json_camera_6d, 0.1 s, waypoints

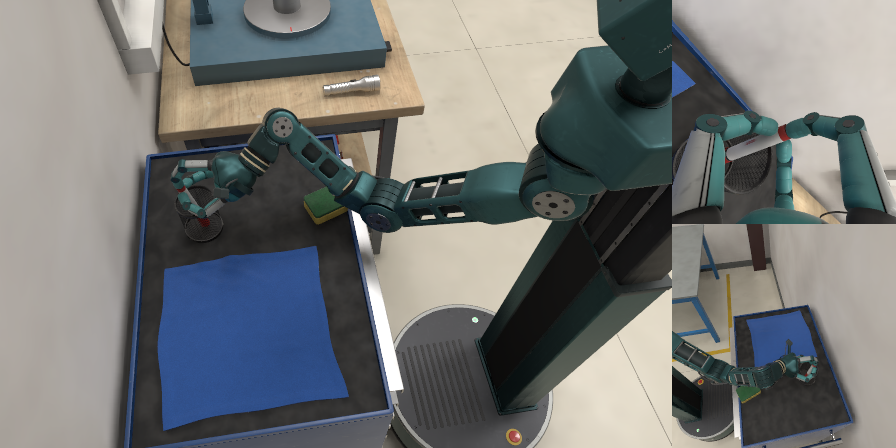R -314 -69 1010, -96 22 17, -20 -97 9, 13, tips 0 -17 136, 10 6 135, -14 8 136. Camera 927, 0 -57 -82
{"arm": {"position": [-0.314, -0.069, 1.010], "rotation": [-0.185, -0.049, -0.982, -0.205, -0.975, 0.087], "gripper": 0.013, "thumb": [0.000, -0.017, 0.136], "index": [0.010, 0.006, 0.135], "middle": [-0.014, 0.008, 0.136]}}

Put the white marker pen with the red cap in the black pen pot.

{"arm": {"position": [-0.313, -0.067, 1.013], "rotation": [-0.188, -0.043, -0.981, -0.204, -0.976, 0.082], "gripper": 0.016, "thumb": [0.000, -0.018, 0.136], "index": [0.011, 0.007, 0.135], "middle": [-0.015, 0.009, 0.136]}}
